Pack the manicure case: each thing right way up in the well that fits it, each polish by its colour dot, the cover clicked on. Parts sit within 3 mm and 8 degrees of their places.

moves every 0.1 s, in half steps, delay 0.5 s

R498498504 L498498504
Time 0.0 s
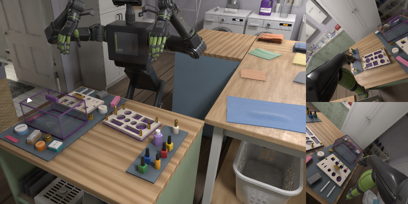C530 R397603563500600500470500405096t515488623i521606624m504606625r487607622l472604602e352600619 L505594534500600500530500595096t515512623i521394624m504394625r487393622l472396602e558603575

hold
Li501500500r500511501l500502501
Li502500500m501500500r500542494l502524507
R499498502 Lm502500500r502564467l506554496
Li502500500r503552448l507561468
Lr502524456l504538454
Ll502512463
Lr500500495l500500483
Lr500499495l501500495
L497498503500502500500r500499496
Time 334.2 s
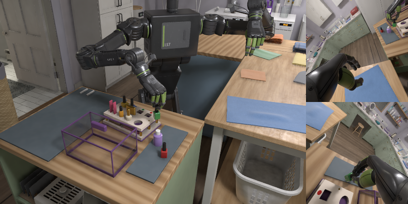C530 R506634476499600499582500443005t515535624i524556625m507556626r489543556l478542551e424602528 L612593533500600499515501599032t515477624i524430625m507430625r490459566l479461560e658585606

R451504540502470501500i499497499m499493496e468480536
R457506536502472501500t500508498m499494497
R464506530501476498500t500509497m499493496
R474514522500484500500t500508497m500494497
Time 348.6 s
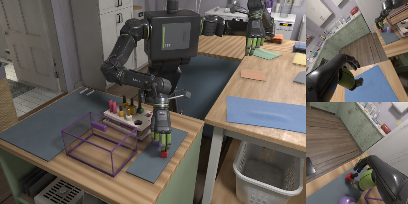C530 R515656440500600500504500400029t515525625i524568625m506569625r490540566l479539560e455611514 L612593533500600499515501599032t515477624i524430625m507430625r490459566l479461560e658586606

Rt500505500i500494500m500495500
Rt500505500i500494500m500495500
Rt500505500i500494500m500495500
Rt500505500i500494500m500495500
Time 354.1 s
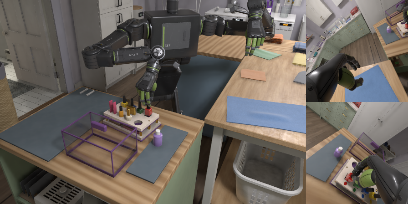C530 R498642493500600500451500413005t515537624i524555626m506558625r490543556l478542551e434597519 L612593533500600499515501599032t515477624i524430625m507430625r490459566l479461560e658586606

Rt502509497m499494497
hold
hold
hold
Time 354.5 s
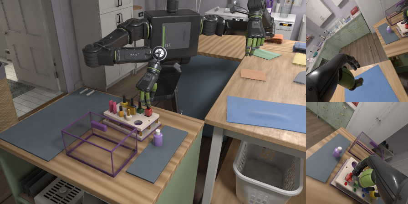C530 R498642493499600499449499414005t515537624i524555626m506558625r490543556l478542551e435595518 L613593533500600499515501599032t515477624i524430625m507430625r490459566l479461560e658586606

hold
R497498501t501507498i499496498m501496498e501488498
R498498499t501506499i500497499m501497499r500500501e499482497
R498498499l501499501e501486498
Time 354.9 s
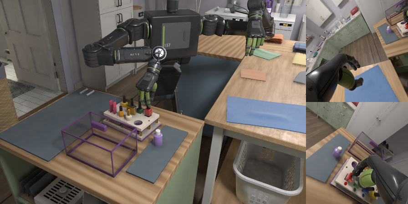C530 R498642493499600499449499414005t516537624i524555626m505558625r490543556l478542551e435595519 L612593533500600499515501599032t515477624i524430625m507430625r490459566l479461560e658586606

R499500502t500506498e499488497
R499502502e502488496
R497504501e501490498
R497504501e498490499
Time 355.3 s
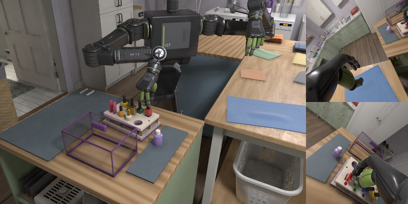C530 R498642493499600499449499414005t516537624i524555626m505558625r490543556l478542551e435594518 L612593533500600499515501599032t515477624i524430625m507430625r490459566l479461560e658586606

R497504501t501507498m499496498e498490499
R499504502
R499504502
R499504502
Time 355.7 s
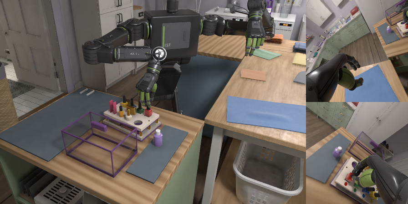C530 R498643493499600499449499414006t516536624i525555626m506558625r490543557l478541552e435591518 L612593533500600499515501599032t515477624i524430625m507430625r490459566l479461560e658586606

R497504501t500508498l500501499
R497504501i499496499r499500499
R499502502i499496498m500495498
R499500502
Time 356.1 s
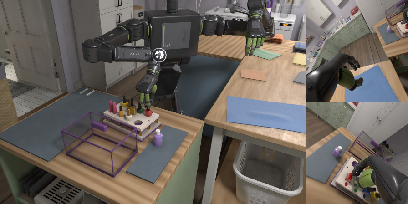C530 R497644493499600499449499414005t516536624i524555626m506558625r490543557l478541552e435590518 L612593533500600499515501599032t515477624i524430625m507430625r490459566l479461560e658586606

R499500502
R497500501t501508497
Rt501509497
hold
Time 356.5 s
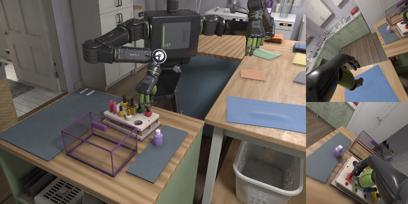C530 R497645493499600499449499414005t516537624i525555626m505558625r490543556l478542551e435590518 L612593533500600499515501599032t515477624i524430625m507430625r490459566l479461560e658586606

hold
hold
R499500502
hold
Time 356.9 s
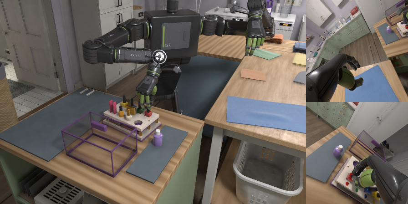C530 R498646493499600499449499414004t516537624i524554625m505558625r489543556l478542551e435591518 L612593533500600499515501599032t515477624i524430625m507430625r490459566l479461560e658586606

hold
R498502504
hold
R497498501
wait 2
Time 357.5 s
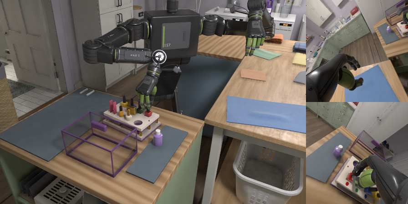C530 R497646493499600499449499414004t516537624i524554625m505558625r489543556l478542551e435591518 L612593533500600499515501599032t515477624i524430625m507430625r490459566l479461560e658586606

hold
hold
hold
Rt500506498m500496498
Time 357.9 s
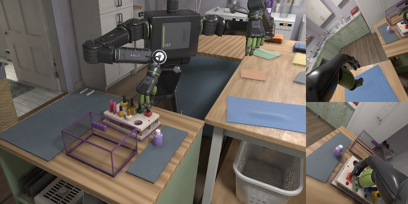C530 R498646493499600499449499414004t516537624i524554625m505558625r489543556l478542551e435591518 L613593533500600499515501599032t515477624i524430625m507430625r490459566l479461560e658586606

Rt500502500i500499500m500498500
Rt500499500i500501500m500501500
Rt500497500i500503500m500503500
Rt500495500i500506500m500506500
Rt500491500i500512500m500509500r500498503l501498502
Rt500493500m501505500r500498506l501497504
Rt500496500i499506500r500499504l500499504
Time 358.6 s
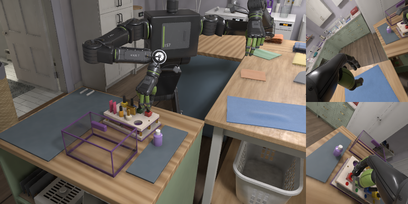C530 R497646493499600499449499414005t516536624i525554625m505558625r489543556l478542551e435591518 L612593533500600499515501599032t515477624i524430625m507430625r490459566l479461560e658586606

R499496502r500500503l500499503
R499490502r500500502
R499482502l500500502
R499472502r500500502l501500502
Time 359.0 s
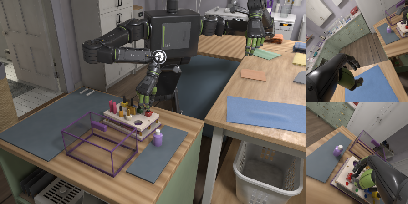C530 R497646493499600499449499414020t516529624i525563625m505566625r490542557l478541552e435591518 L612593533500600499515501599032t515477624i524430625m507430625r490459566l479461560e658586606

R497466501r500500502e501476498
R499470502r500500502l500500502e499470497
R500476500r500500502l500500502e501478498
R500486500e501488498
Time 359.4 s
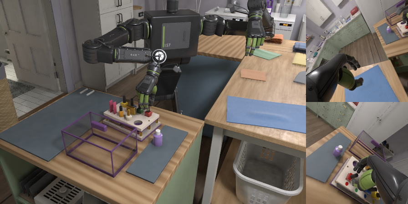C530 R497645493499600499449499414024t515527624i524566625m506566625r490541562l478539556e435590518 L612593533500600499515501599032t515477624i524430625m507430625r490459566l479461560e658586606

Rr500499501e503494499
hold
hold
hold
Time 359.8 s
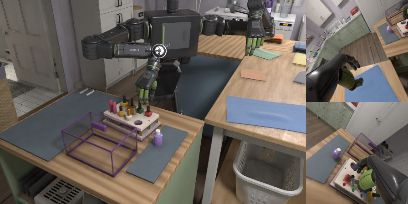C530 R497639493499600499449499414024t515527624i524566625m506566625r490541564l478539558e434586518 L612593533500600499515501599032t515477624i524430625m507430625r490459566l479461560e658586606

hold
R501498498500498500500
R502498490500496500500i500501500m500501500
R507498479498492499500
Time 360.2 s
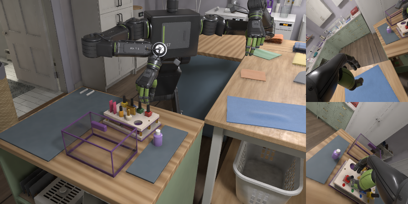C530 R498637493499600499449499414024t515527624i524566625m506566625r490540566l479539559e435584517 L612593533500600499515501599032t515477624i524430625m507430625r490459566l479461560e658586606

R510500471499490497500t500499500i500502500m500502500
R514500460501486498500m500501500
R517500449500482500500t500497500i500502500m500502500
R519500439500478500500
R522502431500476500500t500497500i500502500m500503500e509494493
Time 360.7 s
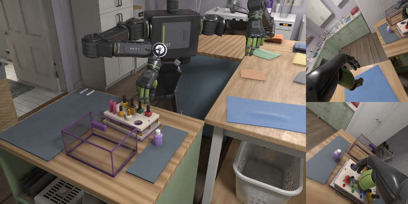C530 R498638492499600499450499413025t515527624i524566625m506566625r490540566l479539559e435584517 L612593533500600499515501599032t515477624i524430625m507430625r490459566l479461560e658586606

R524502426499474497500e516494492
R523502427499476497500t500498500i500502500m500502500
R519512439498480499500
R515524452498482499500m500501500
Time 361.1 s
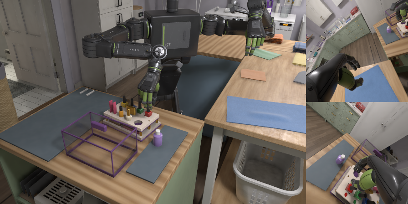C530 R501638482500600500460499408028t515526624i524568625m506568625r490540566l479539559e436584517 L612593533500600499515501599032t515477624i524430625m507430625r490459566l479461560e658586606

R507530473498488499500
R503530488
R501524498
R499516502
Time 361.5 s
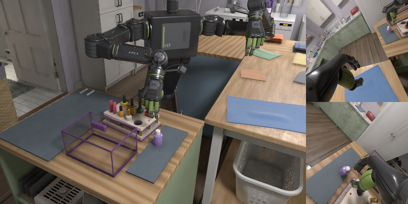C530 R507639467500600500477500403033t515523624i524571625m506571625r490540566l479539559e439584515 L612593533500600499515501599032t515477624i524430625m507430625r490459566l479461560e658586606

hold
hold
hold
hold
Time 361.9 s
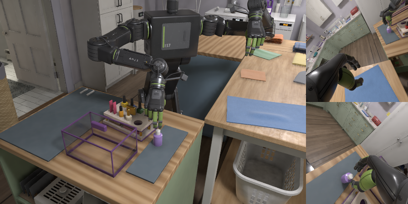C530 R509645459500600500486500401034t515522624i524571625m506572625r490540566l479539559e442587514 L612593533500600499515501599032t515477624i524430625m507430625r490459566l479461560e658586606

hold
R497504501
R496508498
R496514498
R496518500500498500500
R496520500
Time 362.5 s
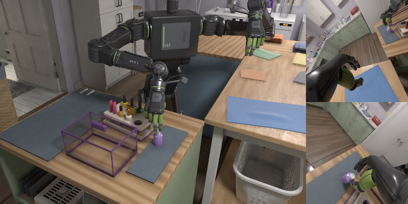C530 R509648459500600500486500401035t515522624i524571625m506572625r490540566l479539559e442588514 L612593533500600499515501599032t515477624i524430625m507430625r490459566l479461560e658586606

R496518500
R497516501e505502498
R499512502
R502504501
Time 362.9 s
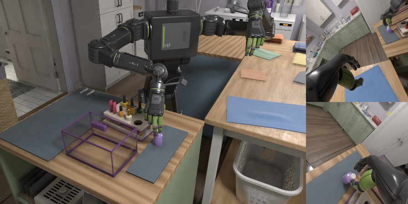C530 R509650459500600500486500401035t515522624i524571625m506572625r490540566l479539559e442589514 L612593533500600499515501599032t515477624i524430625m507430625r490459566l479461560e658586606

hold
hold
Rt500505500i500496500m500495500
hold
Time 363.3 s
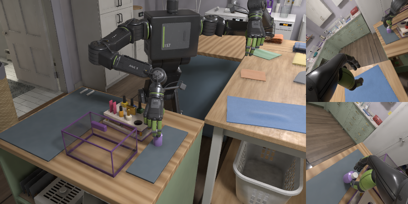C530 R508655458500600500487500401035t515522624i524571625m506572625r490540566l479539559e442591514 L612593533500600499515501599032t515477624i524430625m507430625r490459566l479461560e658586606

Rt500505500m500495500
Rt500504500i500496500m500495500
Rt500504500i500496500m500495500
Rt500504500m500495500
Rt500504500i500496500m500495500
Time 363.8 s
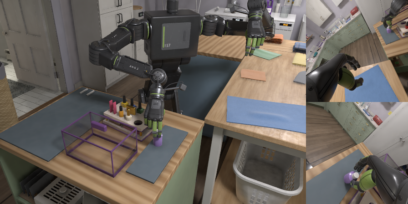C530 R509655458500600500487500401033t515523624i524571625m506571625r490540566l479539559e442591514 L612593533500600499515501599032t515477624i524430625m507430625r490459566l479461560e658586606

Rt500504500i500496500m500495500
Rt499500500m500499500
Ri500496500
Ri500496500m500501499
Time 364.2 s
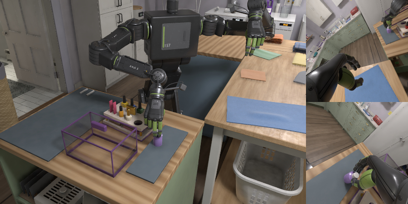C530 R509655458500600500487500401021t515529624i524565625m506564625r490540566l479539559e442591514 L612593533500600499515501599032t515477624i524430625m507430625r490459566l479461560e658586606

Ri500496500
Rt500505499i499500500m500498499
Rt501510498i499499499m500495499r500500499l500500499
Rr500500497l501500497
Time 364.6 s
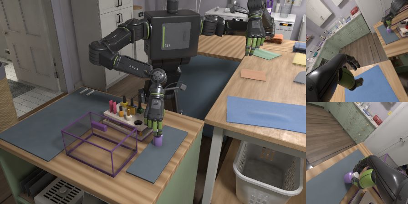C530 R509655458500600500487500401015t515531625i524561625m507561626r490540566l479539559e442591514 L612593533500600499515501599032t515477624i524430625m507430625r490459566l479461560e658586606

Rt501510497i500496498
R497492501t501510497i499495499m499494498r500500497
R497488501r500500497l500500498
R499480502l500500498
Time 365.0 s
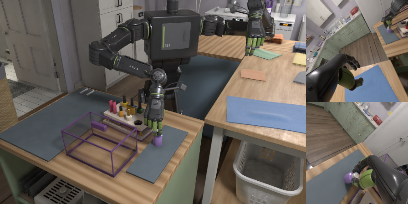C530 R509655458500600500487500401015t515530625i524558626m507561625r490540566l479539559e442591514 L612593533500600499515501599032t515477624i524430625m507430625r490459566l479461560e658586606

R499472502i499495498r500500497l500501498
R499464502
R499460502r500501497l500501498
R499452502
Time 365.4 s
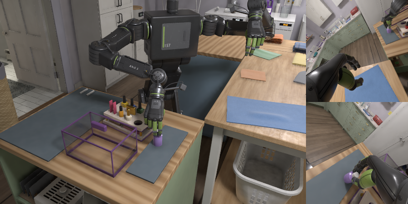C530 R508655458500600500487500401013t515532624i524559625m507561626r490540563l479539556e442591514 L612593533500600499515501599032t515477624i524430625m507430625r490459566l479461560e658586606

R498446504
R491444511r500501498l500501498
R481448520500502500500e482472508
R467466532500504500500
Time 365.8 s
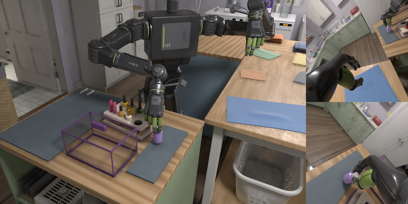C530 R508650458500600500487500401013t515532624i523559625m506560626r490540560l479540554e441589514 L612593533500600499515501599032t515477624i524430625m507430625r490459566l479461560e658586606

R457482543500506500500t500510497m500494497r500502499
R451494547500506500500
R452496543500506500500
R455500540502506501500i500496499
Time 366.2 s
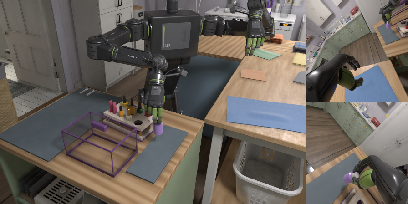C530 R508639459500600500487500401013t515532624i523559625m506560626r490541557l478541552e440584515 L612593533500600499515501599032t515477624i524430625m507430625r490459566l479461560e658586606

R460504535
R466506531500504500500
R469508528
R479512519500502500500
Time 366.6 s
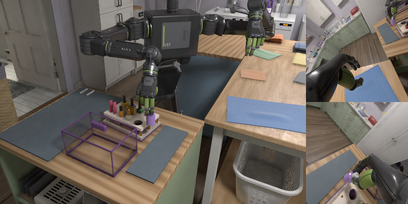C530 R499634467500600499483499401013t515532624i523559625m506560625r490543556l478542551e431582520 L612593533500600499515501599032t515477624i524430625m507430625r490459566l479461560e658585606

R487516512
R493516506
R498512504
R499504502500502500500
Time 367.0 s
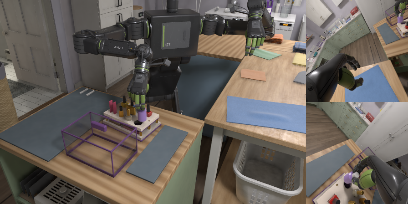C530 R491635475500600499480499402013t515532624i524558625m506560625r490543556l478542551e423583526 L612593533500600499515501599032t515477624i524430625m507430625r490459566l479461560e658585606

hold
hold
hold
hold
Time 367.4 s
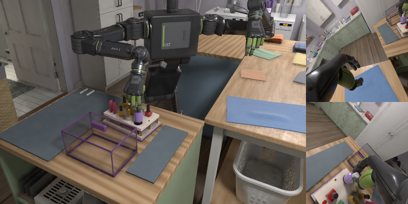C530 R487638478500600499479499402013t515532624i524558625m506560625r490543556l478542551e420584528 L612593533500600499515501599032t515477624i524430625m507430625r490459566l479461560e658585606

hold
hold
R502498501
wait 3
R499500502
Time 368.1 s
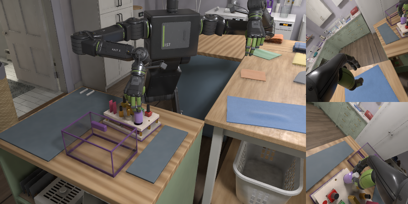C530 R487639478500600499478499402013t515532624i524558625m506560625r490543556l478542551e420584528 L612593533500600499515501599032t515477624i524430625m507430625r490459566l479461560e658585606

R497502501
R497502501
R496502500
R496502500
hold
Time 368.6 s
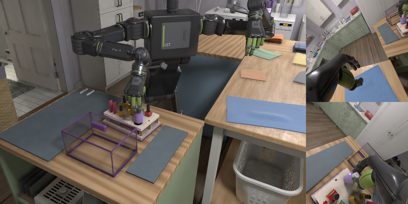C530 R487639477500600499478499402013t515532624i524558625m506560625r490543556l478542551e420584528 L612593533500600499515501599032t515477624i524430625m507430625r490459566l479461560e658585606

R499498502
hold
hold
hold
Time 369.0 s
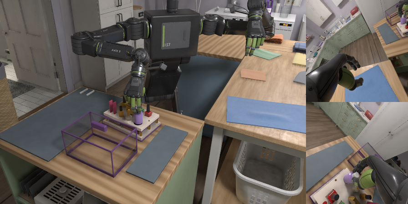C530 R487640477500600499478499402013t515532624i524558625m506560625r490543556l478542551e420585528 L612593533500600499515501599032t515477624i524430625m507430625r490459566l479461560e658585606

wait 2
R498498504
hold
R497500503
R497504503
R498506504
R499504502
R500504500
R500504500
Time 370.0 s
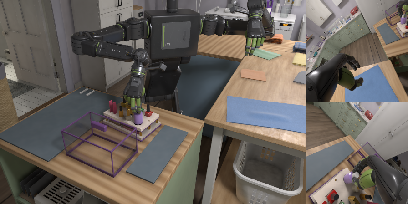C530 R487641477500600499478499402013t515532624i524558625m506560625r490543556l478542551e420585528 L612593533500600499515501599032t515477624i524430625m507430625r490459566l479461560e658585606

R499504502
R499504502e501496498
R499504502e503496497
R501502503
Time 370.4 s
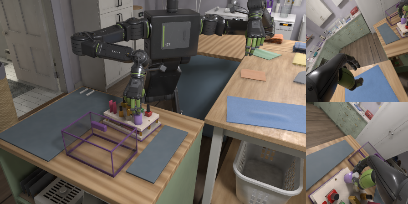C530 R487642477500600499478499402013t515532624i524558625m506560625r490543556l478542551e420585529 L612593533500600499515501599032t515477624i524430625m507430625r490459566l479461560e658585606

R499502502t501509498
R499502502
hold
hold
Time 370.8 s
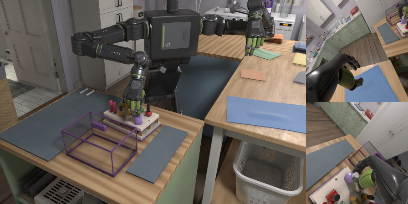C530 R487644477500600499478499402013t515532624i524558625m506560625r490543556l478542551e420585528 L612593533500600499515501599032t515477624i524430625m507430625r490459566l479461560e658586606

hold
R499498502
hold
hold
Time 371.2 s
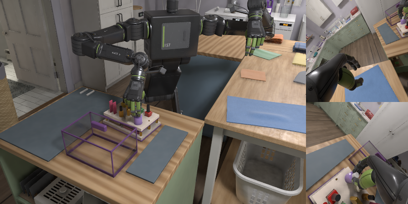C530 R487645477500600499478499402013t515531625i524558625m506560625r490543556l478542551e420585528 L612593533500600499515501599032t515477624i524430625m507430625r490459566l479461560e658586606

hold
R499500502
hold
R499500502
R499502502
hold
R499498502t501511497i499495498m500493497
hold
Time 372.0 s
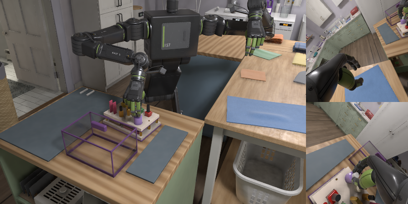C530 R487645477500600499478499402013t515531625i524558625m506560625r490543556l478542551e420586528 L612593533500600499515501599032t515477624i524430625m507430625r490459566l479461560e658586606

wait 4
Rt500506498i499498499m500496498
Rt500501500i500499500m500499500
Rt500498500i500502500m500502500
Rt500496500i500504500m500504500
Rt500493500i500510500m500509500r500499502l500499501
Rm500508500r500498504l500499504
Rt500497499r500499503l500499503
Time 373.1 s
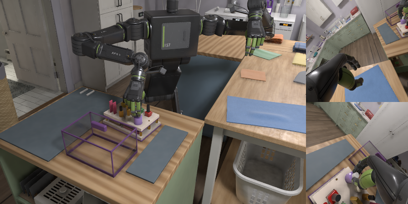C530 R487645477500600499478499402013t515531625i524558625m507560625r490543556l478542551e420586528 L612593533500600499515501599032t515477624i524430625m507430625r490459566l479461560e658586606

Rm500501500r500499506l501499505
Rt500501500l500500503
Rr500500504l500500503
R499494502r500500502l500500502
